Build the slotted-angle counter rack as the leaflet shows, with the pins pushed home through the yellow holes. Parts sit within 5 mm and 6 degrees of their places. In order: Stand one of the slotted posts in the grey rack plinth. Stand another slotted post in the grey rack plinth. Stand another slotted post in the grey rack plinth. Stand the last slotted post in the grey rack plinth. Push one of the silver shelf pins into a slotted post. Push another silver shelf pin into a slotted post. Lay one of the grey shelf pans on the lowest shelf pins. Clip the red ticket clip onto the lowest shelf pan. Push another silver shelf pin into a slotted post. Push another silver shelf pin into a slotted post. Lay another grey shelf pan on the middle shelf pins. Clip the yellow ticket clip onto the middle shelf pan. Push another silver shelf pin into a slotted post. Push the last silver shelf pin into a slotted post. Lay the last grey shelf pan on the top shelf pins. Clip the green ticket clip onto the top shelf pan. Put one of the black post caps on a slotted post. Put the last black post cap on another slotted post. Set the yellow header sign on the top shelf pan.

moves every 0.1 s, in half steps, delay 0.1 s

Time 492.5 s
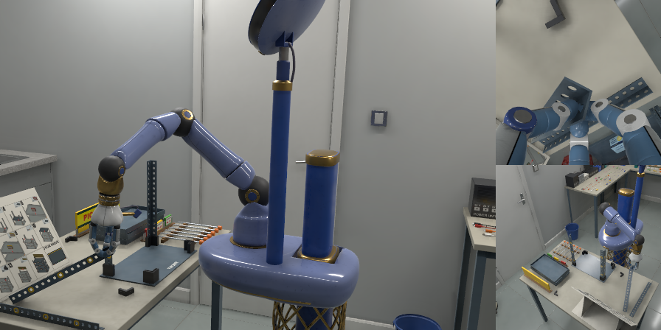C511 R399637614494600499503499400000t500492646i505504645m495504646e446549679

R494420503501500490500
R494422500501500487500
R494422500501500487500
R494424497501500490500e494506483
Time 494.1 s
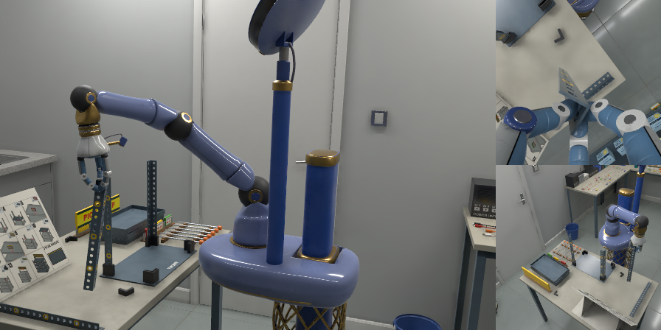C511 R397592614517599500504500400000t500492646i504504645m495504646e445551666

R531482540501486496500
R538476550501482493500
R543474554503480491500e521476547
R544476552503478491500e524478547
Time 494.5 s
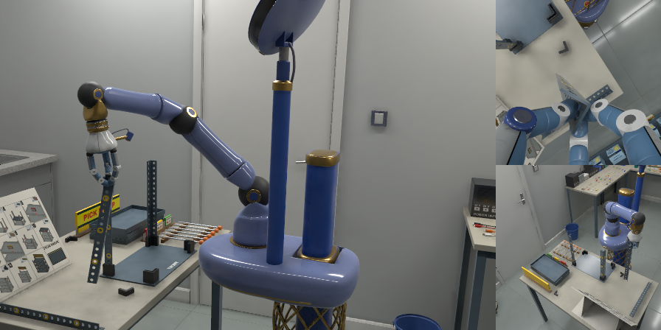C511 R403588622520598503514500401000t500492646i504504645m495504646e448546672

R543478554501478493500
R542480558501478493500
R539486561501478493500
R535492563503478494500
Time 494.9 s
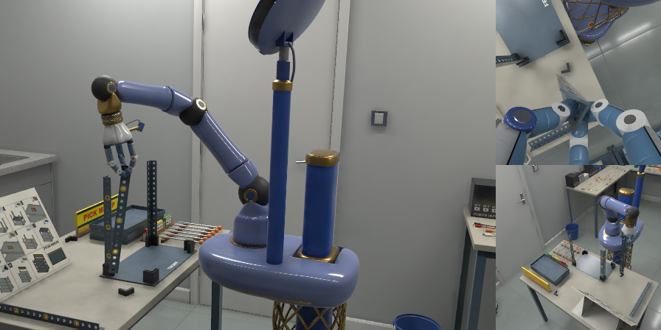C511 R413583637524597508532500405000t500492646i504504645m495504646e457539686

R532494565501478496500
R531494567503478497500
R531496567503478497500e556474525
R532498565503480497500
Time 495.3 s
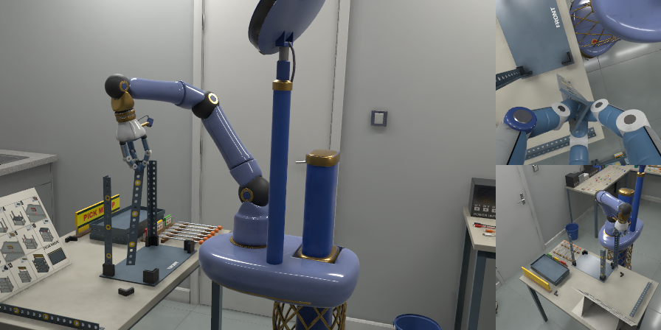C511 R420583651524596513547500412000t500492646i504504645m495504646e468534694

R532496565503480497500
R531496567503478497500
R531496567501478499500
R531496567501478499500e564484513
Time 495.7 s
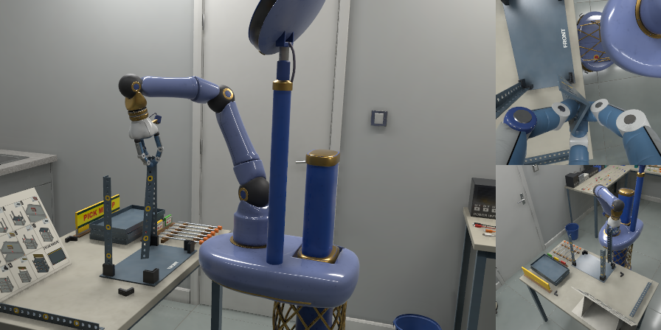C511 R426582666523596518561500421000t500492646i504504645m495504646e481530700

R531496567503478497500e557488512
R529498566503478497500
R528498567501480499500e540506540
R531498570501480499500e546504532
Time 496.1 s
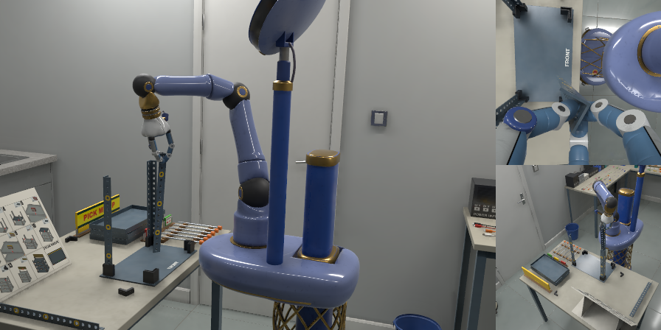C511 R432582681521595523573500432000t500492646i504504645m495504646e492530706

R532498565503480497500e548504528
R529500563503480497500e549504521
R529500566501482499500e554502515
R531502567501482499500e552508521
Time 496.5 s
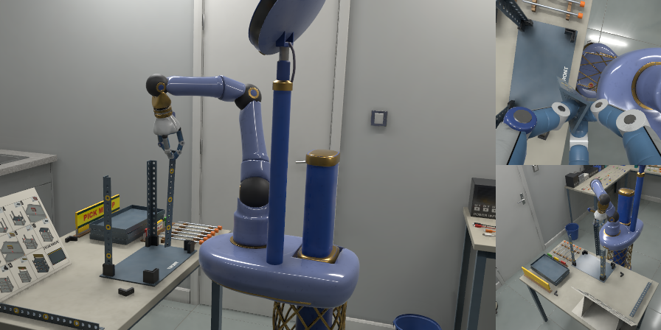C511 R438582696518595526583500444000t500492646i504504645m495504646e504531712

R529502566503484500500e547510520
R526500566503484500500e546514524
R526500566501482499500e542516525
R528504567501482499500e546514518
